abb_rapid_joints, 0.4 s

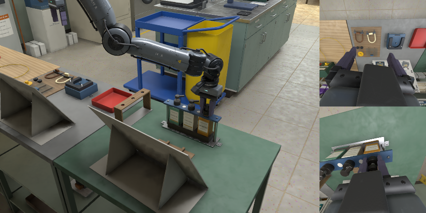R joints 11 17 39 58 -26 -76 -28, 395 -574 146, 0 0 -100, 20 -98 0, 29. L joints -1 80 -22 131 -79 -22 131, 264 381 358, 0 0 -100, 0 -100 0, 94. Torso joints 779. Base. Camera -417 -1161 782, 58 62 -53, 73 -69 -1
T_ROB_R: MoveAbsJ [11.5,17.4,38.8,57.5,-25.5,-76.1,-28.2], vmax, fine, tool0;
T_ROB_R: g_MoveTo 28.7;
T_ROB_L: MoveAbsJ [-1.4,80.4,-21.8,131.1,-78.6,-22.4,130.6], vmax, fine, tool0;
T_ROB_L: g_MoveTo 94.0;
Set_torso [778.9];
Set_base [0.0,0.0,0.0];

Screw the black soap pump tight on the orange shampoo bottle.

T_ROB_R: MoveAbsJ [13.1,13.0,41.2,59.5,-5.1,-77.8,-6.1], vmax, fine, tool0;
T_ROB_R: g_MoveTo 0.0;
T_ROB_L: MoveAbsJ [-1.4,80.5,-21.8,131.1,-78.5,-22.4,130.6], vmax, fine, tool0;
